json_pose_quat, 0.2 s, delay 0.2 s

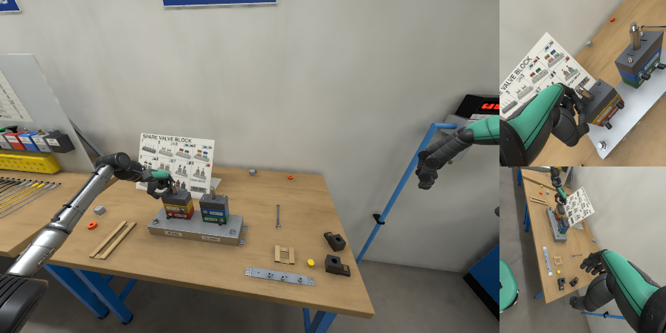R 268 -331 445, -1 0 -100, 87 50 -1, 62, tips 15 8 124, 21 85 125, 4 85 125, -13 85 122, -28 88 109. L 658 248 161, 0 0 -100, -85 53 0, 0, tips 16 -38 105, 19 -59 107, 7 -43 66, -10 -41 58, -22 -41 53. Base. Camera 113 -10 602, 85 -10 -52, -11 -99 1
{"right": {"position": [0.268, -0.331, 0.445], "rotation": [0.004, -0.500, -0.866, 0.001], "gripper": 0.062, "thumb": [0.015, 0.008, 0.124], "index": [0.021, 0.085, 0.125], "middle": [0.004, 0.085, 0.125], "ring": [-0.013, 0.085, 0.122], "little": [-0.028, 0.088, 0.109]}, "left": {"position": [0.658, 0.248, 0.161], "rotation": [0.000, -0.487, 0.873, -0.001], "gripper": 0.000, "thumb": [0.016, -0.038, 0.105], "index": [0.019, -0.059, 0.107], "middle": [0.007, -0.043, 0.066], "ring": [-0.010, -0.041, 0.058], "little": [-0.022, -0.041, 0.053]}, "base": [0.000, 0.000, 0.000]}

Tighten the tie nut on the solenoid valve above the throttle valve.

{"right": {"position": [0.269, -0.331, 0.445], "ring": [-0.013, 0.086, 0.122]}, "left": {"rotation": [-0.001, -0.467, 0.884, -0.003], "thumb": [0.016, -0.036, 0.105], "index": [0.019, -0.060, 0.107], "middle": [0.007, -0.043, 0.067], "ring": [-0.010, -0.041, 0.059]}}
